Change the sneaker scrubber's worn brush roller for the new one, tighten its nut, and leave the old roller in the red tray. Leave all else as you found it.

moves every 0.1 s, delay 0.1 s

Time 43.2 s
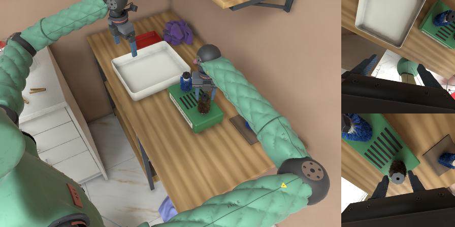C551 R529705433500600500600500492052e574653315 L447668471499600499567500426110e333665478

R500498498500539500500
R500498498501545500500
R500499499501547500500
R500499499500547500500
R500499498500547500500
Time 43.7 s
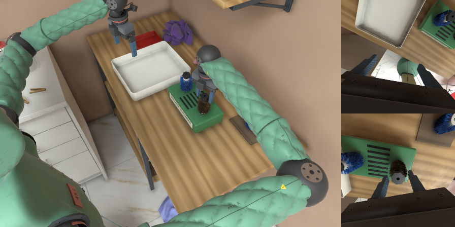C551 R529705433501600501570500429052e574655315 L447668471499600499567500426110e333665478

R500498498500547500500
R500498498500548500500
R500498499500548500500
R500499499500547500500
R500499499501547500500
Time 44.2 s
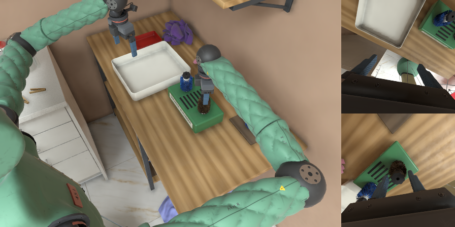C551 R528705433501600499484499401052e574657315 L447668471499600499567500426110e333665478

R500499499501547500500
R500499499500547500500
R499498499500547500500
R499498498500547500500
R499498498500547500500
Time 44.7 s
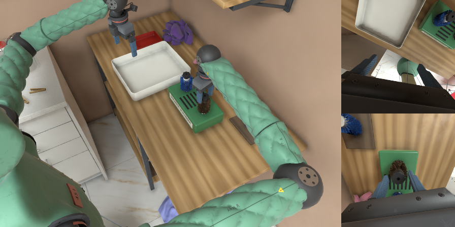C551 R528705433500600499415500448052e573660315 L447668471499600499567500426110e333665478

R500499498500548500500
R500499499501544500500
R500499499501527500500
R500498499500511500500
hold
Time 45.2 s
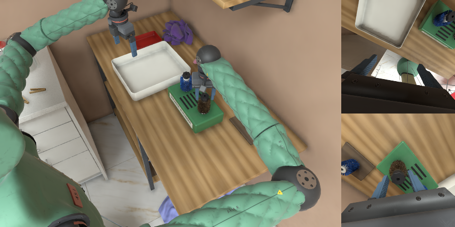C551 R528705433500600500400500506052e573663315 L447668471499600499567500426110e333665478

hold
hold
R500499498500500500497
hold
R500498498500500500497
hold
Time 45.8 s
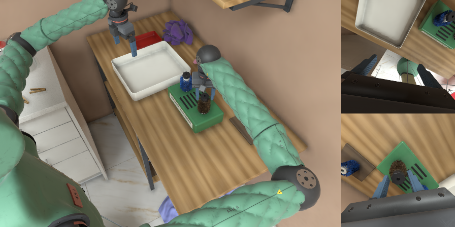C551 R528705433500600499400500506047e573663315 L447668471499600499567500426110e333665478

R500498499501500500497
hold
R500499498500500500497
hold
R500498499500500500497
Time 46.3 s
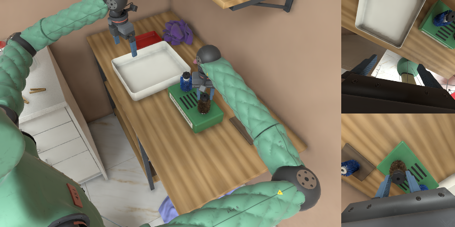C551 R528705433500600500400500506041e573663315 L447668471499600499567500426110e333665478

R500498499
R499498499500500500497
hold
R500499498500500500497
hold
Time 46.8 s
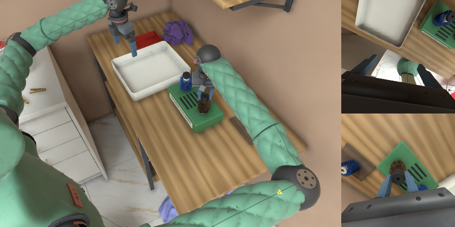C551 R528705433500600500400500506034e573663315 L447668471499600499567500426110e333665478

R500499498500500500497
R500499498500500500497
R500499498500500500497
hold
R500498499500499500497
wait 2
R500498499501497500500
R500498499501481500500
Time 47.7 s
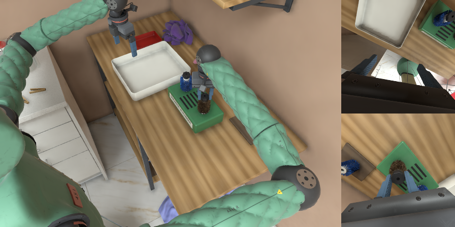C551 R528705433500600499400500504034e573663315 L447668471499600499567500426110e333665478

R500498498500463500500
R500498498500454500500
R500498499500453500500
R500498499500453500500
R500498499500452500500
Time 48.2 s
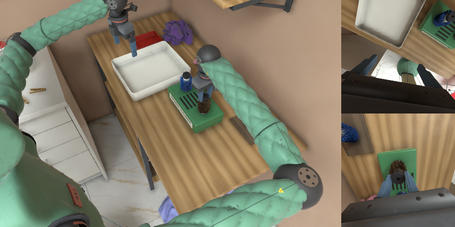C551 R528705433500600499420500439034e573660315 L447668471499600499567500426110e333665478

R499498498500452500500
R499498498500452500500
R499498498500452500500
R500498498500453500500
R500498498500452500500
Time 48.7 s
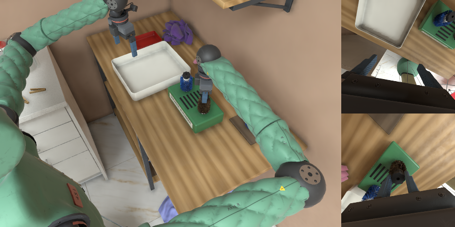C551 R528705433500600500504500400034e574657315 L447668472499600499567500426110e333665478

R500498498500452500500
R500498499500453500500
R500498499500452500500
R500498499500452500500
R500498499500452500500
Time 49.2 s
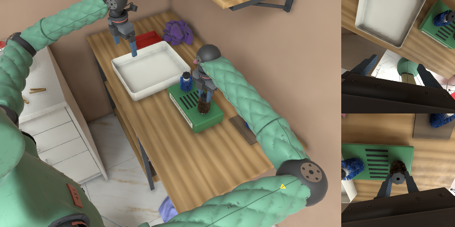C551 R529705433501600500580500439034e574654315 L447668471499600499567500426110e333665478

R500498498501453500500
R500498498501455500500
R500498498500472500500
R500498498500488500500
hold
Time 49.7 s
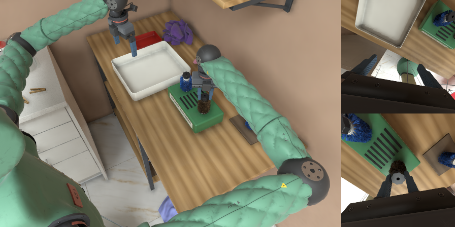C551 R529705433500600501600500495034e574653315 L447668472499600499567500426110e333665478

hold
R500497498
R500496498
hold
hold
R500498498500500500518
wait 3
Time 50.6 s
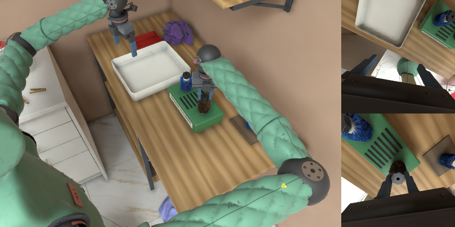C551 R529705433500600501600500495053e574653314 L447668471499600499567500426110e333665478

hold
hold
hold
R499499499500509500500
R499499499500527500500
R500499499500541500500
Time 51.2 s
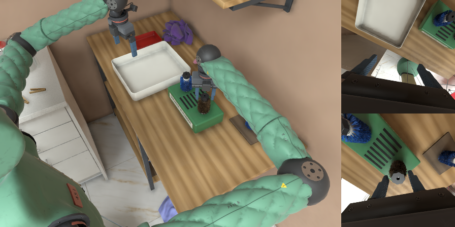C551 R529705433500600500598500478052e574653315 L447668471499600499567500426110e333665478

R500498499500547500500
R500498498500547500500
R500499498501547500500
R500499498501547500500
R500498499500547500500
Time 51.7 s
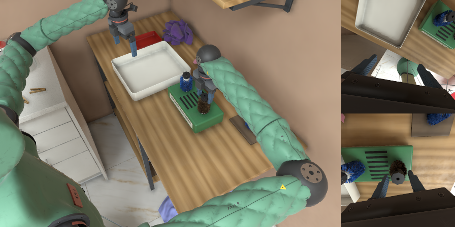C551 R528705432501600501555500416052e574655315 L447668471499600499567500426110e333665478

R500498499500547500500
R500499499500547500500
R500499499500547500500
R500499499500547500500
R500499498500548500500
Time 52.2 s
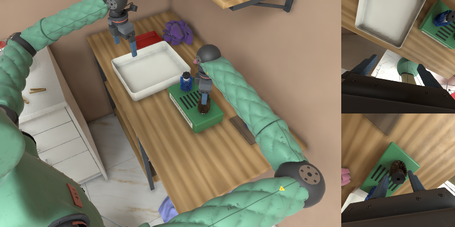C551 R528705433501600499473500404052e574657315 L447668471499600499567500426110e333665478

R499499498500548500500
R499498499501547500500
R499498499501546500500
R500498498500547500500
R500499498500548500500
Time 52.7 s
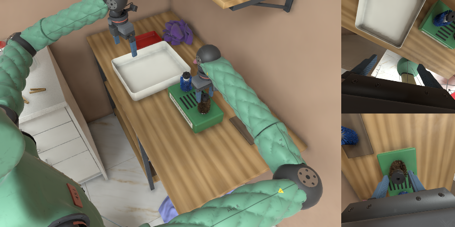C551 R528705433500600500409500458052e573660315 L447668471499600499567500426110e333665478

R500499499500542500500
R500499499500524500500
R500498499500508500500
hold
hold
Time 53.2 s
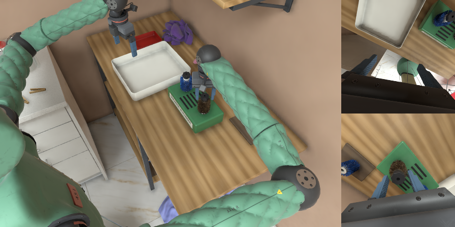C551 R528705433500600499400500505052e573663315 L447668471499600499567500426110e333665478

hold
R500498498500499500497
hold
hold
R500499499500500500497
hold
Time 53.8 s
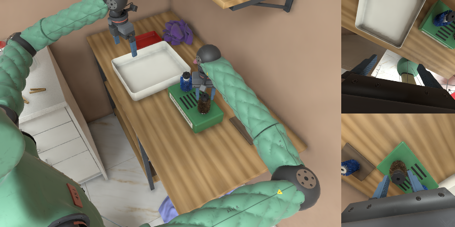C551 R528705433500600499400500505046e573663315 L447668471499600499567500426110e333665478

R499499499501500500497
R499498498
R500498498500500500497
hold
R500499499500500500497
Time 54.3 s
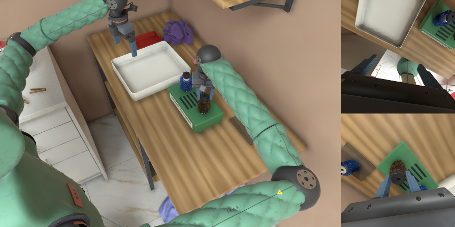C551 R528705433500600499400500505040e573663315 L447668471499600499567500426110e333665478

hold
R500498498500500500497
R500498498
R500498498500500500497
hold
R500498498500500500497
R500498499500500500497
R500498499500500500497
hold
R500498499500500500497
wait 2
R500498499501495500500
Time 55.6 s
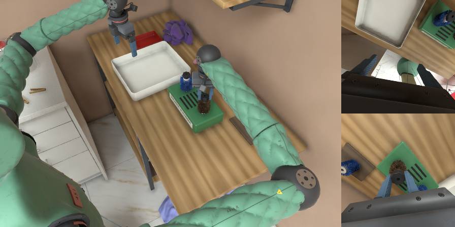C551 R528705433500600499400500505034e573663315 L447668471499600499567500426110e333665478

R500498499501477500500
R500498498500460500500
R500498498500453500500
R500498498500452500500
R499498499500451500500
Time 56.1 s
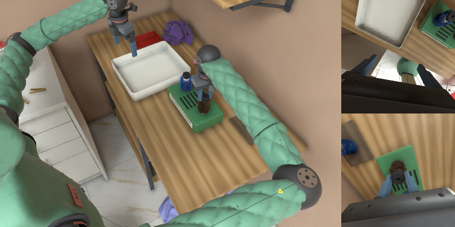C551 R528705433500600499409500459034e573661315 L447668472499600499567500426110e333665478

R499498499500452500500
R499498499500452500500
R500498498500452500500
R500498498500451500500
R500498498500452500500
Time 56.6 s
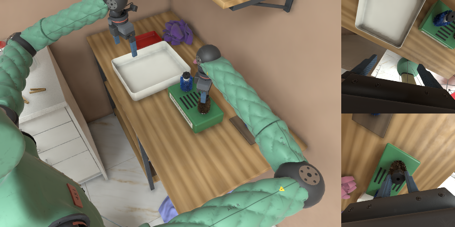C551 R528705433501600500473500404034e574658315 L447668471499600499567500426110e333665478

R500498498500453500500
R500498498500452500500
R500498498500452500500
R500498499500451500500
R500498499500452500500
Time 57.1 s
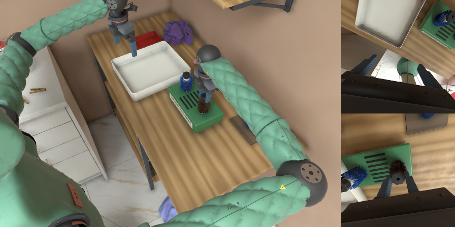C551 R528705433501600500564500423034e574655315 L447668471499600499567500426110e333665478

R500498499500453500500
R500498498500452500500
R500498498501457500500
R500498498500474500500
hold
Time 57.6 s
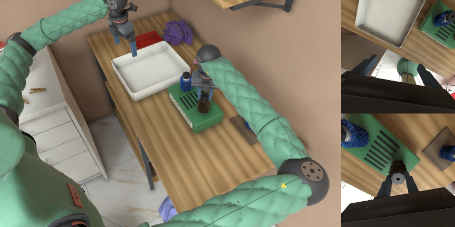C551 R529705433500600501600500493034e574653315 L447668472499600499567500426110e333665478

hold
R500498498500500500500
R500497498
R500496498
hold
hold
R500498498500500500518
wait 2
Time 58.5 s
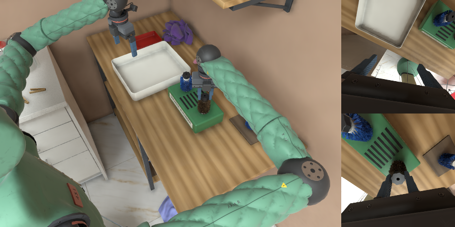C551 R529705433500600501600500496049e574653314 L447668471499600499567500426110e333664478

hold
hold
hold
hold
R499499499500512500500
R499498499500531500500
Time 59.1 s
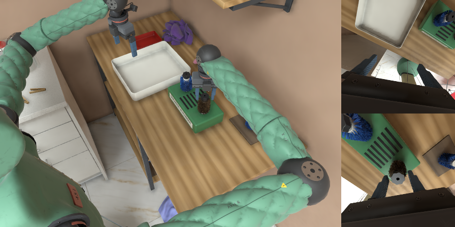C551 R529705433500600500600500494052e574653315 L447668472499600499567500426110e333665478

R500498499500543500500
R500498498500547500500
R500499498500547500500
R500499498501548500500
R500499499501548500500
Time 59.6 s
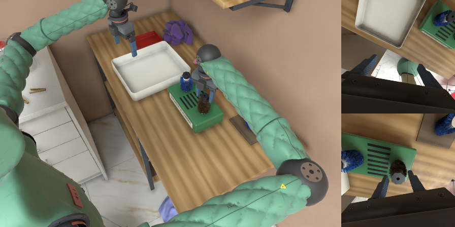C551 R529705432501600500573500432052e574655315 L447668471499600499567500426110e333665478

R500498499500547500500
R500498499500548500500
R500498499500547500500
R500499498500547500500
R500499498500547500500
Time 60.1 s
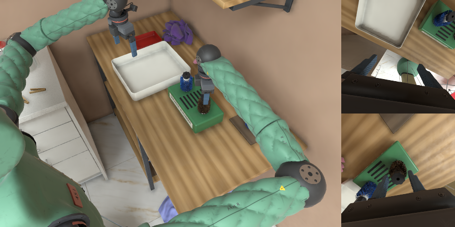C551 R528705433501600500487500401052e574657315 L447668471499600499567500426110e333665478

R500499498500548500500
R499498499500547500500
R499498499501548500500
R500498499501547500500
R500499499500547500500
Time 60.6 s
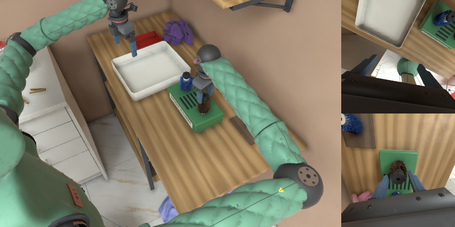C551 R528705433500600499421500439052e573660315 L447668471499600499567500426110e333665478

R500499499500547500500
R500499499500539500500
R500498498500521500500
R499498498500506500500
hold
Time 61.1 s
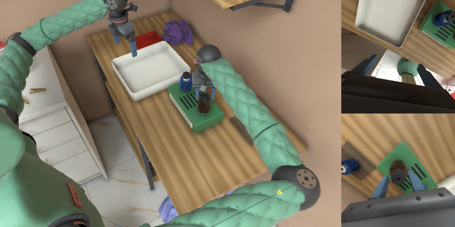C551 R528705433499600499400500504052e573663315 L447668472499600499567500426110e333665478

hold
hold
R500498499500500500497
hold
hold
R500498498501500500497
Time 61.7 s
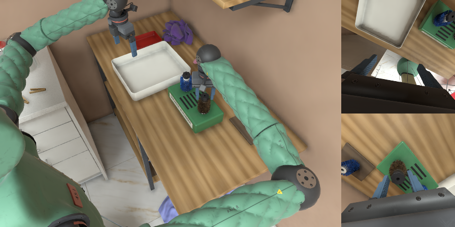C551 R528705433500600499400500505049e573662315 L447668471499600499567500426110e333665478

hold
R500499498500500500497
R500499499
R500499499500500500497
hold
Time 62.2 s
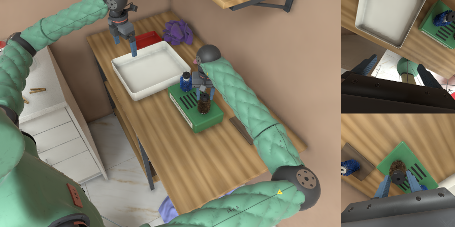C551 R528705433500600500400500505040e573663315 L447668471499600499567500426110e333665478

R500498498500500500497
hold
R500498499500500500497
hold
R500499499500500500497
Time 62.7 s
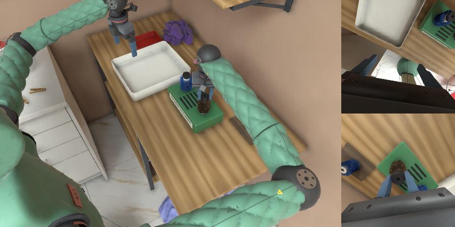C551 R528705433500600499400500505035e573662315 L447668471499600499567500426110e333665478

hold
R500499499501500500497
R500499499501500500497
R500499498500500500500
R500499498500500500497
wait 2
R500499499500491500500
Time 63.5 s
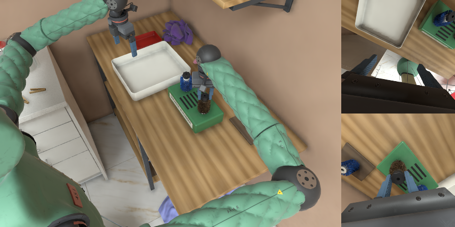C551 R528705433500600500400500505034e573663315 L447668472499600499567500426110e333665478

R500498499500473500497
R500498499500458500500
R500498499500452500500
R500498498500452500500
R500498498500451500500
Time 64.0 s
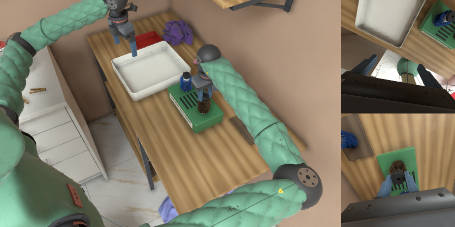C551 R528705433500600499415500448034e573660315 L447668471499600499567500426110e333665478

R500498498500451500500
R500498499500451500500
R500498499500451500500
R500498499500451500500
R500498499500452500500
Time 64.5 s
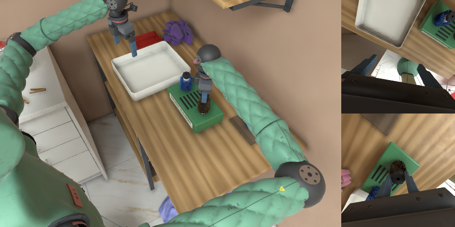C551 R528705433500600499496499400034e574657315 L447668471499600499567500426110e333665478

R500498498500452500500
R500498498501462500500
R500498499500481500500
R500498499500495500500
hold
